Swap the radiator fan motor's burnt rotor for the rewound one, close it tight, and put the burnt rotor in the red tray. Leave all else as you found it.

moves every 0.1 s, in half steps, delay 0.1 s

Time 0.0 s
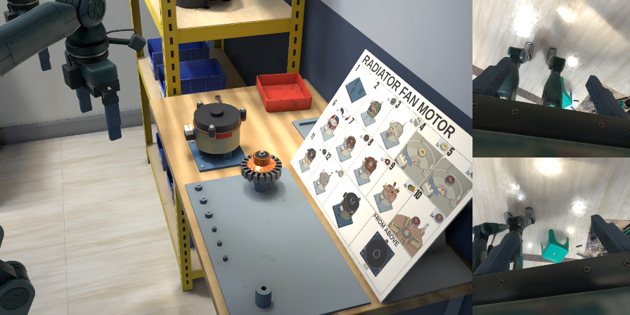C534 R439625459500600500561500421110e396580399 L383633543500600500561500421110e339580604

hold
R502498512503500497500 L494498508
R504494527505500493500 L484494521502500499500
R505490550508500488500 L472486541502500496500
R509486570512500483500 L460480559503500495500
R510484582515500480500 L454474566503500495500
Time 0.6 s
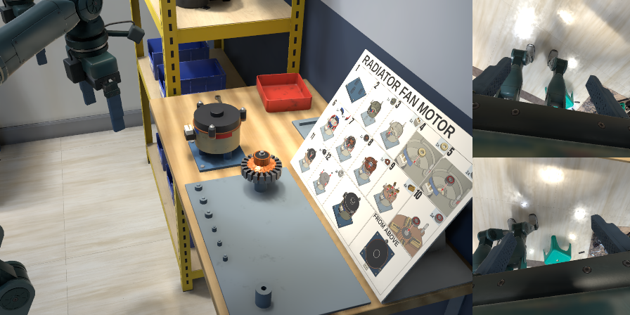C534 R440624467506600505561500421110e398583400 L378631549502600501561499421110e335579608

R510484585516500479500 L455470568505500496500
R510484585516500479500 L455472568505500496500
R510484588515500480500 L453476572505500496500
R509484586515500480500 L453476572505500496500
R507482587516500479500 L453474569505500496500
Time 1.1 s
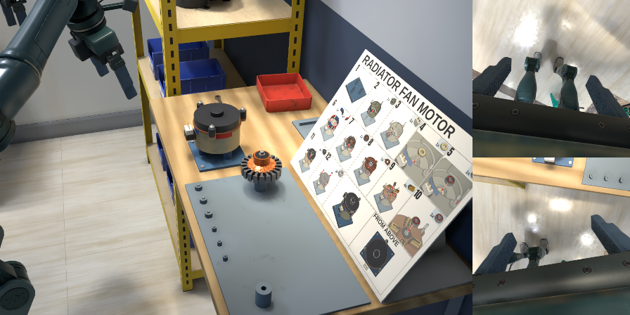C534 R443619490525595518561500420110e410596412 L365624568507600505561500421110e316577621

R507480585516500479500 L456474567505500496500
R509482583515500480500 L459474570503500495500e413494523
R509482583515500480500 L459474573503500495500
R505480581516500479500 L458476568506500495500
R505480569514500483500 L462480555505500496500
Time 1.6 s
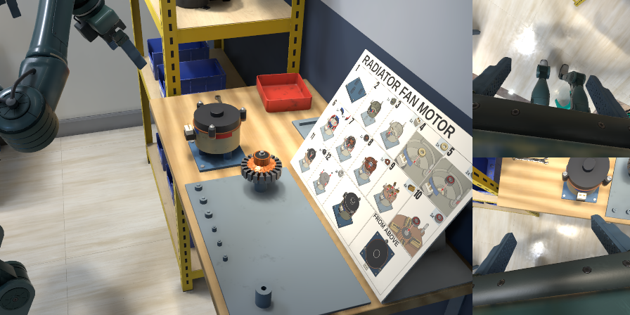C534 R445614513542585531560499420110e419605429 L354617587512599508560499420110e292576629

R505486553511498485500 L472484541503500497500
R504494530 L483490524
R502498512502500496500 L493494511
hold
hold
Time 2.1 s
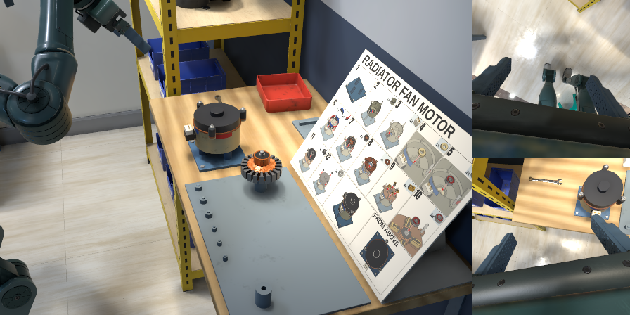C534 R446612522549579537560499420110e422607438 L348614595514598510560500420110e280577629

R500500500
B501499499
B505495496
B510491493
B516486489
B520481485
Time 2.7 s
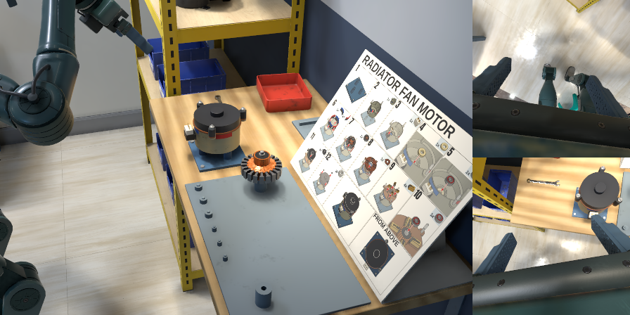C534 R448611521550579536560499420110e425607436 L352614594514598510560500420110e284577629

B524477482
B528473480
B532470477
B535467474
B536465473
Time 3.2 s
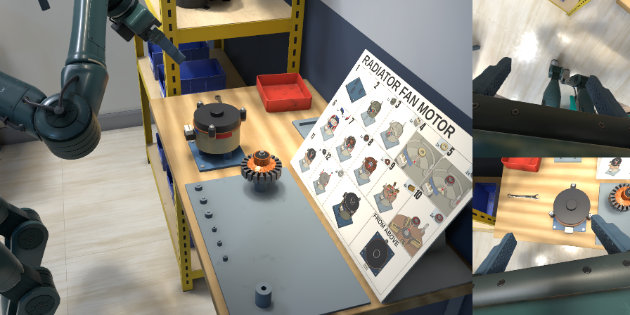C534 R468611508552579533554499416110e439607426 L377614588515598509554500416110e312577628

B538463472
B540462470
B541461469
B540461470
B539462471
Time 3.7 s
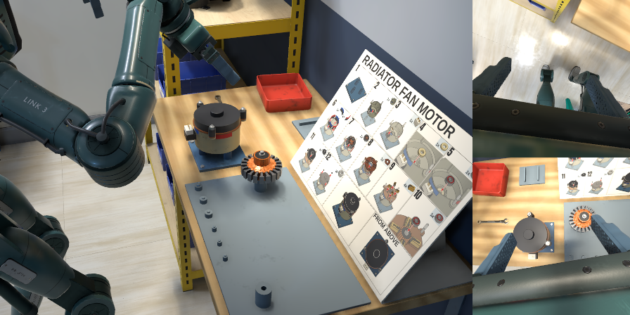C534 R497612487555579527544499410110e458607408 L415614576516598507544500410110e355577623

L497500500 B538463472
B536465473
B533468475
B531471477
B527475480
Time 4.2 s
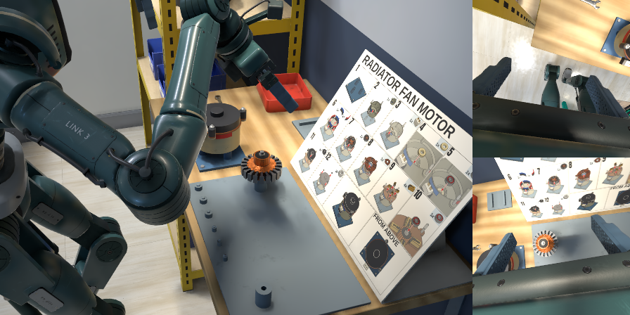C534 R523612463558579521535499406110e476607389 L450614560516598506535500406110e395577613

B523478483
B518483487
B514487490
B509492494
B504497497
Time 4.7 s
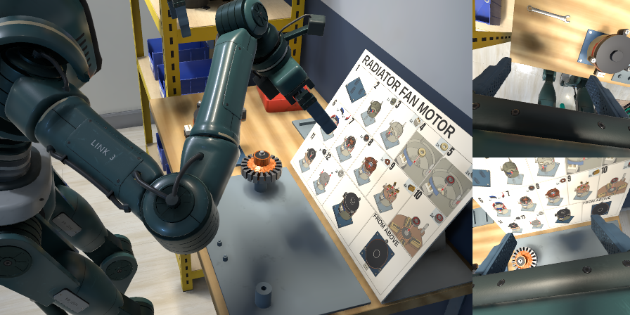C534 R536612448559579518529499404110e485607377 L469614550517598505529500404110e417577606

hold
hold
hold
hold
hold
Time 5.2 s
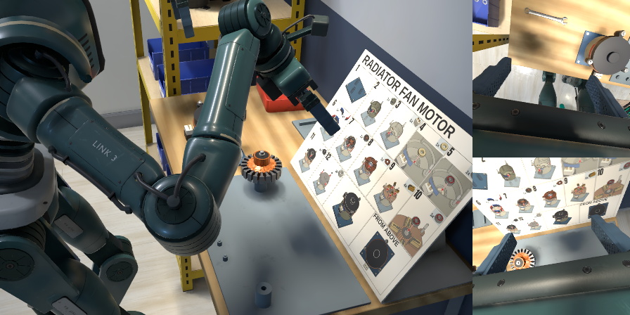C534 R537612447559579517529499404110e485607376 L471614549517598505529500404110e419577605

hold
R488506502498500504500 L497504500495502497500
R477514501498500510500 L494510499488504495500
R463522502497500515500 L490520498481504492500
R454528501495500519500e500494497 L486526496476506489500
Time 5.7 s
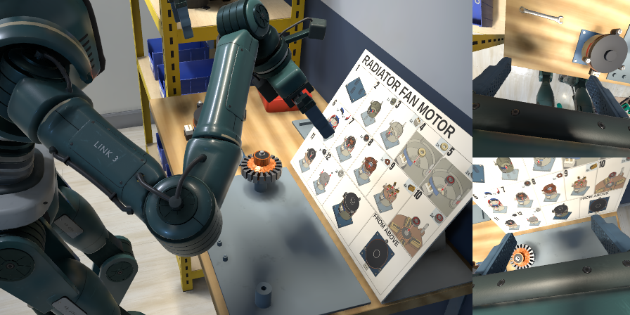C534 R533614447555582516529499404110e485607376 L470616549519598499527493404110e416578607

R450532499494500521500e499486493 L483526496473506486500
R452532498494502521500e498482491 L480524498473508489500
R450532499494500521500e498480494 L480524498473508489500
R452532501493500524500e501480494 L480524498471508487500
R452528501493500524500e502482496 L481522495474506488500
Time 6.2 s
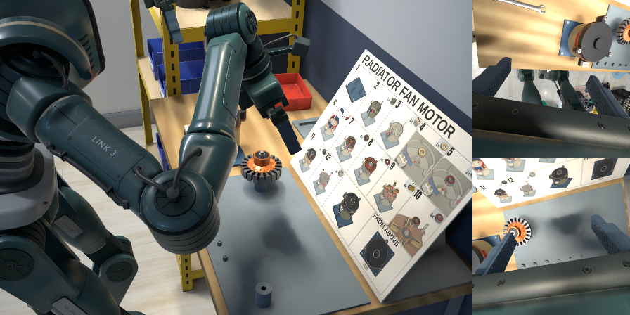C534 R520622447539591511529499404110e485604375 L465623548529592473518467407110e396585610

R450526502494500521500e502484499 L481520495474506488500
R449528501494500521500e502486499 L483520496473508489500
R452528501495500522500 L482522497473508489500
R452528501495500522500e503496503 L482522497473506489500
R450528502495500522500e503490500 L480522498471506487500
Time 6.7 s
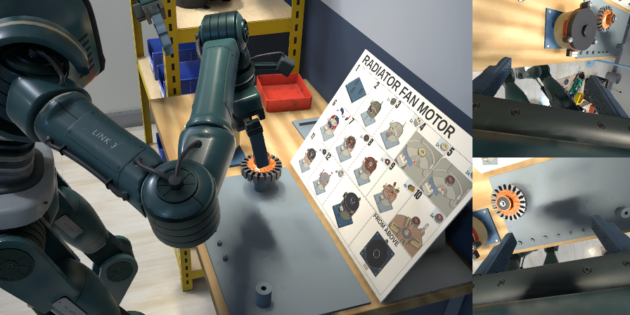C534 R507630448520598506529500404110e485600374 L461628547536578450507444418110e375587608

R450528502495502522500 L482522500471508487500
R453526502494502521500 L484520503476506489500
R466520502494500515500e505508509 L488514507485502491500e470512488
R480512501498498510500e501502502 L489508506492500496500e476532489
R487506500499500506500 L494504499493502495500e484542490
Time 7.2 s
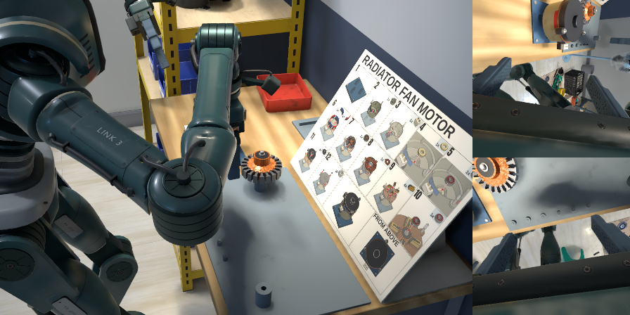C534 R496636448503600500528500404110e486601376 L456633547541562433498428431110e363587604

R492504499499500506500 L496506493492504496500e494544492
R494504499
L500502497
hold
hold
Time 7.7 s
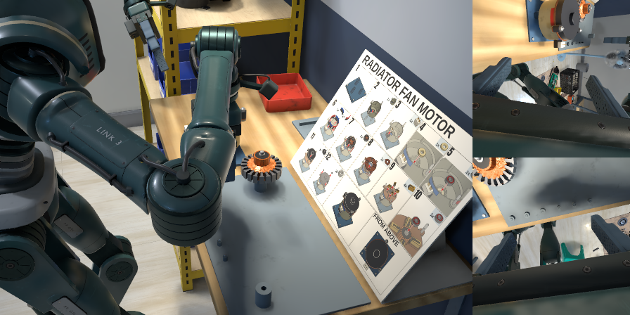C534 R494637448500600500528500404110e486601375 L456634546541558430495425434110e361595603

R497498518500500500495
R493498539500500500484e529488536
R490500560e542476554
R487500573499502498486
R485502580e545488580
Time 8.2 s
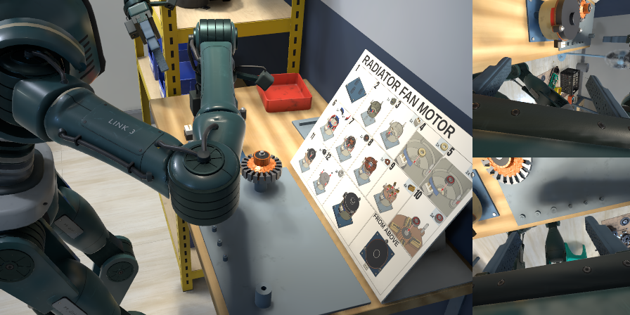C534 R492637457500600500528500404090e492598382 L456634546541559430495425434110e361596603

R484502578500500500492e538476578
R488500564
R491498546
R496498524
R499498508
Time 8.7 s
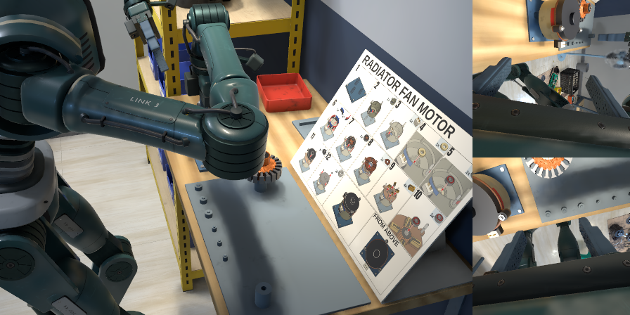C534 R489637474500600499528499404078e501595401 L456634546541559430495425434110e361595603

R500500500500500500500
hold
hold
hold
R500500500
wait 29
R499504514500500500490
R497510531500502500472
R495514548500504500500
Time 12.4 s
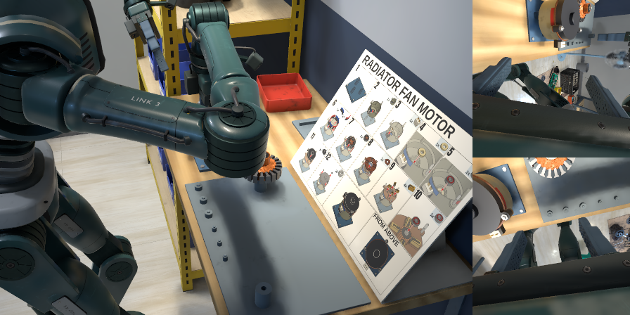C534 R489637475500600499528499404073e501595403 L456634546541559430495425434110e361595603

R494518559500504500467
R495522566500504500500
R496522565500504500476
R499518552500504500500
R499512537
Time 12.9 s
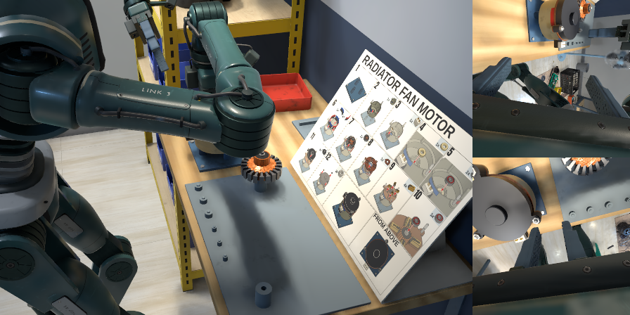C534 R487642491500600499524499403028e503598419 L456634546541559430495425434110e361595603

R500508518502502499500
hold
hold
hold
hold
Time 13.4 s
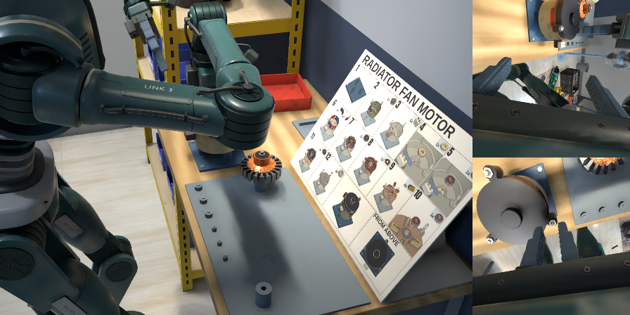C534 R487644496501600499523499403022e503599424 L456634546541559430495425434110e361595603

hold
R503502500
R503504500501500502500
R503506500
R503504497500500500503
R503504497
R502506499
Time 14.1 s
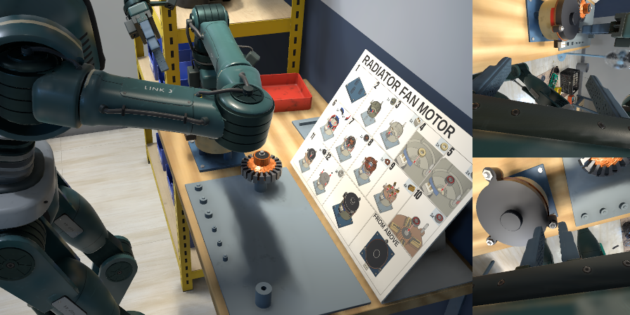C534 R488645496500600500523500403022e503599423 L456634546541559430495425434110e361595603

R502508499501500502496
R503508497
R503506497
R500506500
R500506500
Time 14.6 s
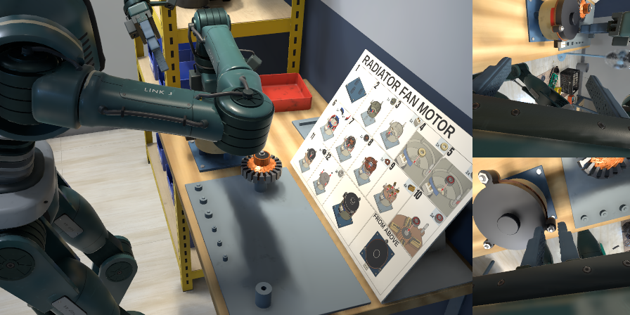C534 R489647495500600500523500403021e503600422 L456634546541559430495425434110e361595603

R500506500
R501506502
hold
R498504501
R499506498
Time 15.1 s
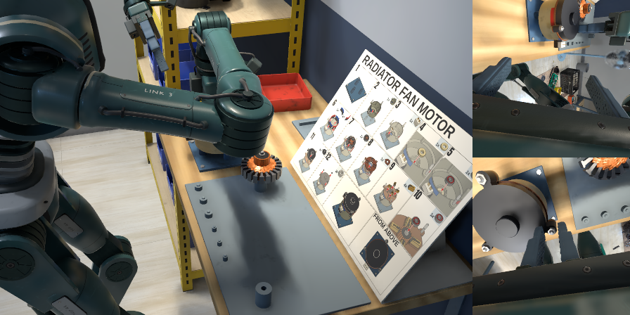C534 R489648495500600500523500403021e503601422 L456634546541559430495425434110e361595603

R499506498
R500504500
hold
hold
hold
R499500498
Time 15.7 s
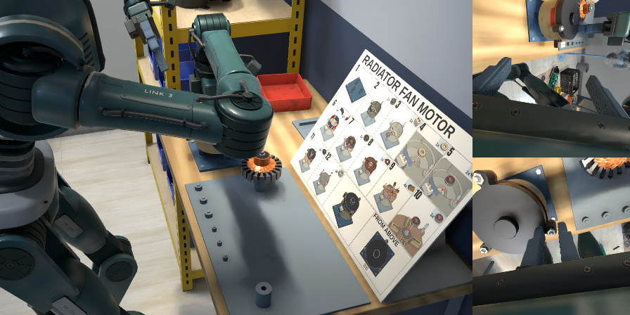C534 R489649495500600500523500403021e503602422 L456634546541559430495425434110e361595603

R497500500
R497500500
hold
hold
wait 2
R500500500500500500480
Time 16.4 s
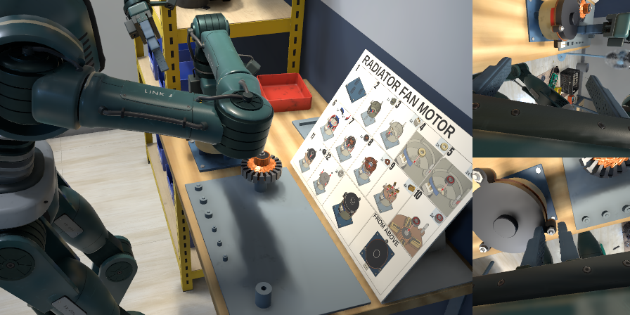C534 R488649495500600500523500403021e503602422 L456634546541559430495425434110e361595603

hold
hold
hold
hold
hold
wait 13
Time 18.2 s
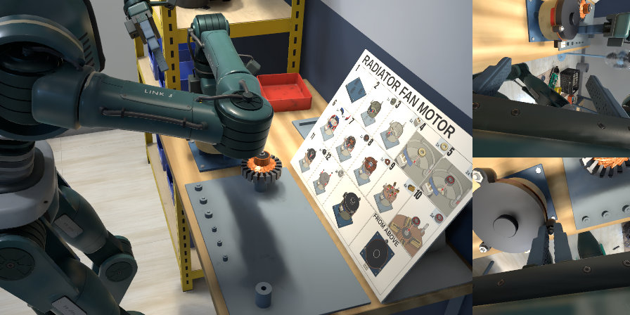C534 R488649495500600500523500403010e503602422 L456634546541559430495425434110e361595603

hold
R500500500502492499500
R500500500502480499500
R500500500500472500500
R500500500500470500500
R500500500500468500500
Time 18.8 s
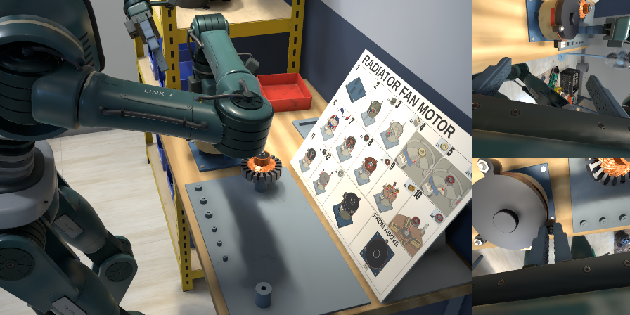C534 R488649495500600500537500407010e503601422 L456634546541559430495425434110e361595603

R500500500500468500500
R500500500500470500500
R500500500500470500500
R500500500500468500500
R500500500500468500500
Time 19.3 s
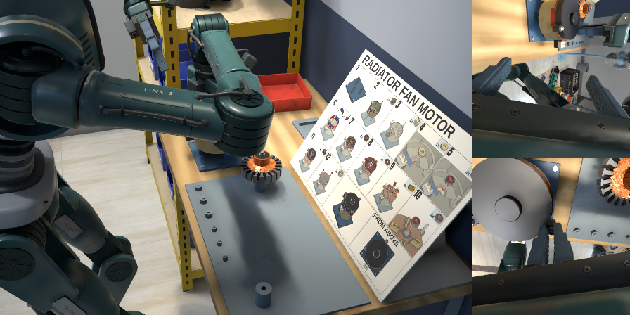C534 R488649495500600501562501422009e503600422 L456634546541559430495425434110e361595603

R500500500500470500500
R500500500500470500500
R500500500500470500500
R500500500500470500500
R500500500500470500500
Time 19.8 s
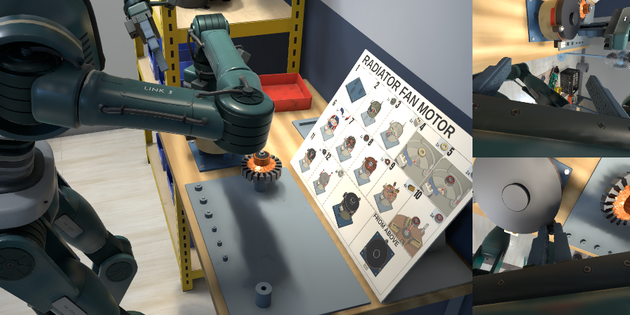C534 R488649495500600501582501443009e503600422 L456634546541559430495425434110e361595603

R500500500500468500500
R500500500500468500500
R500500500500470500500
R500500500500476500500
hold
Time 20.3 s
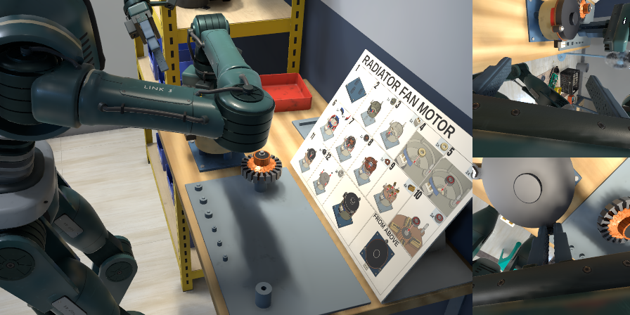C534 R488649495500600501595501469009e503599422 L456634546541559430495425434110e361595603

hold
hold
R500500500500500500515
R500500500500500500508
hold
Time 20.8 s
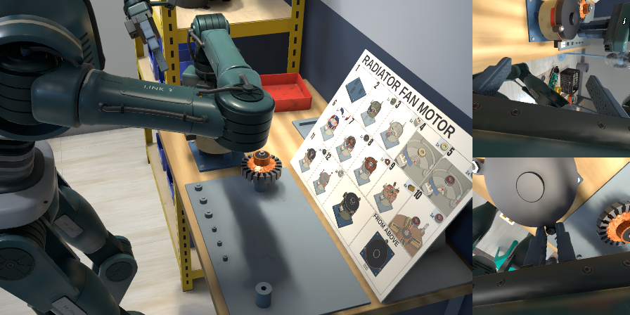C534 R488649495500600501596501472020e503599422 L456634546541559430495425434110e361595603

hold
hold
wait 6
R500500500500514500500
R500500500500538500500
R500500500500556500500
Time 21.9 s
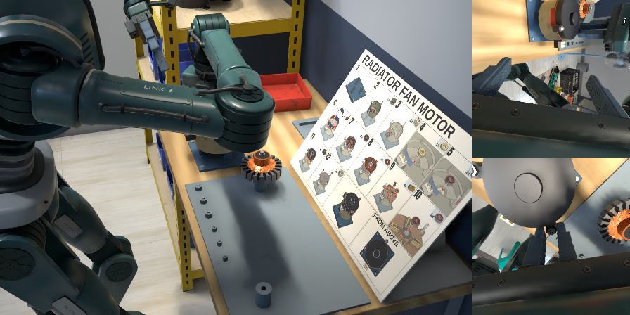C534 R488649495500600501593501464017e503599422 L456634546541559430495425434110e361595603

R500500500500562500500
R500500500500562500500
R500500500500562500500
R500500500500562500500
R500500500500562500500
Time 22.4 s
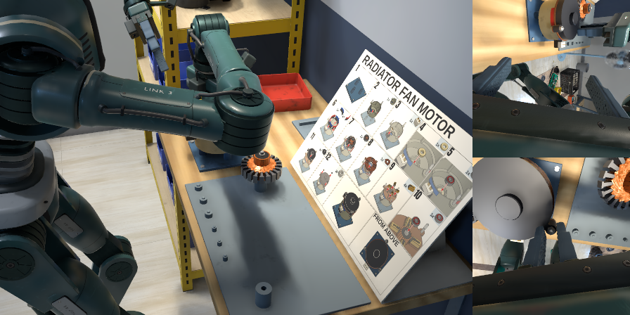C534 R488649495500600501559501419017e503600422 L456634546541559430495425434110e361595603

R501500502500562500500
R500500500500548500500
R500500500500522500500
R500500500500506500500
hold
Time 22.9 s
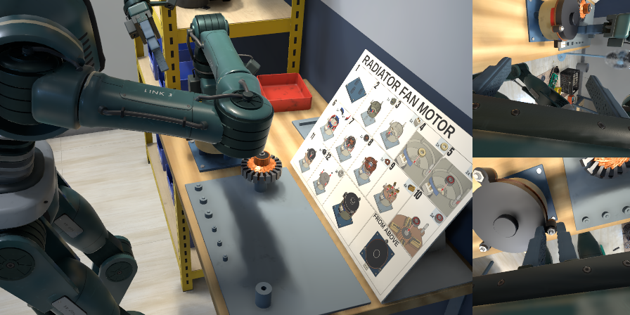C534 R488649495500600501523501403017e503601422 L456634546541559430495425434110e361595603

hold
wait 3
R500500500500500500483
hold
hold
hold
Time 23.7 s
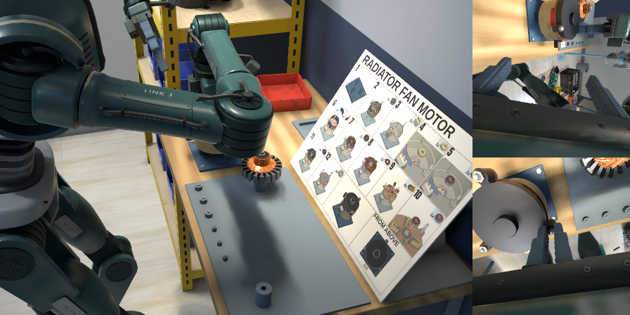C534 R488649495500600501523500403010e503601422 L456634546541559430495425434110e361595603

hold
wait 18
R500500500500490500500
R500500500500470500500
R500500500500458500500
R500500500500454500500
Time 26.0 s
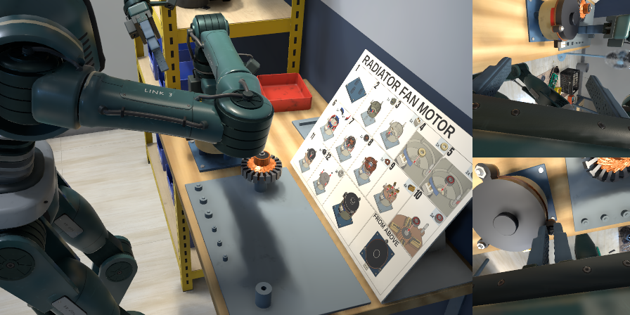C534 R488649495500600501532500405009e503601422 L456634546541559430495425434110e361595603

R500500500500454500500
R500500500500452500500
R500500500500464500500
R500500500500482500500
hold
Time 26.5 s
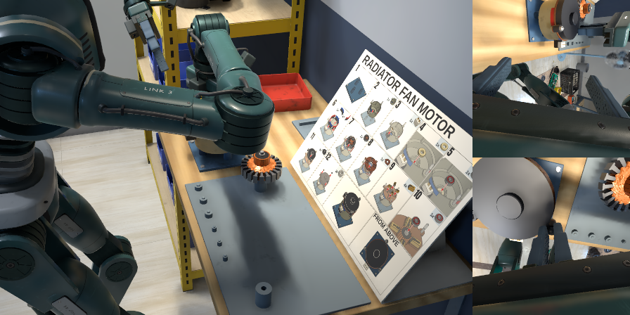C534 R488649495500600501567500426009e503600422 L456634546541559430495425434110e361595603

hold
R500500500500500500515
R500500500500500500508
hold
hold
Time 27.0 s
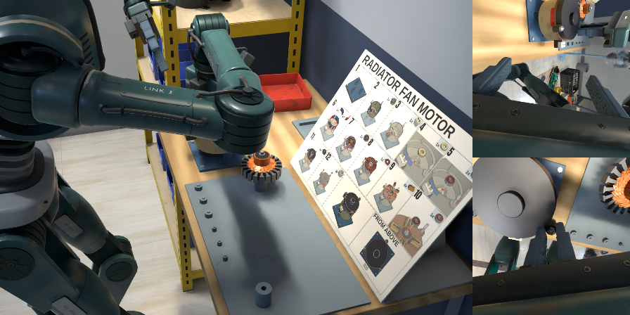C534 R488649495500600500569500428018e503600422 L456634546541559430495425434110e361595603

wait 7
R500500500500500500495
hold
hold
R500500500500500500497
hold
R500500500500500500497
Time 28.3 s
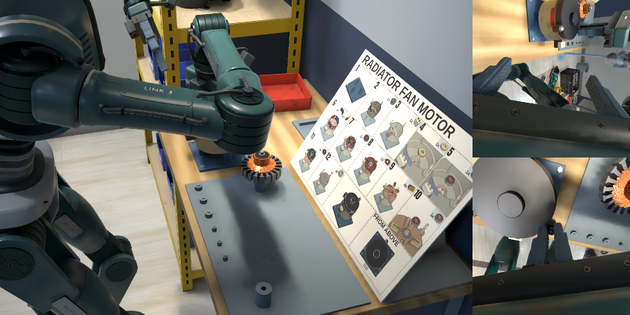C534 R488649495500600501569500428010e503600422 L456634546541559430495425434110e361595603

hold
hold
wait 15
R500500500500494500500
R500500500500482500500
R500500500500472500500
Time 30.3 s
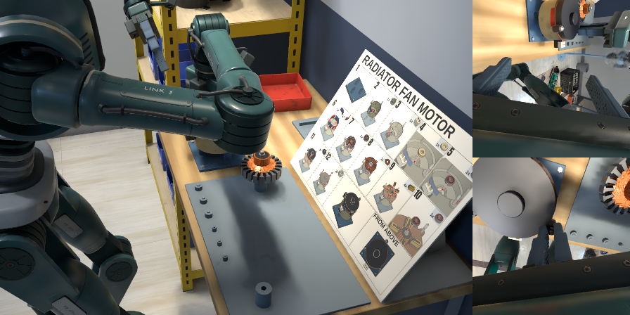C534 R488649495500600501570500429010e503600422 L456634546541559430495425434110e361595603

R500500500500468500500
R500500500500468500500
R500500500500470500500
R500500500500470500500
R500500500500470500500
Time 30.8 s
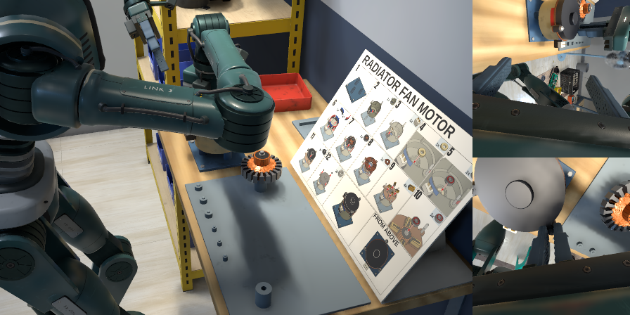C534 R488649495500600500587500451010e503599422 L456634546541559430495425434110e361595603

R500500500500470500500
R500500500500476500500
R500500500500488500500
hold
hold
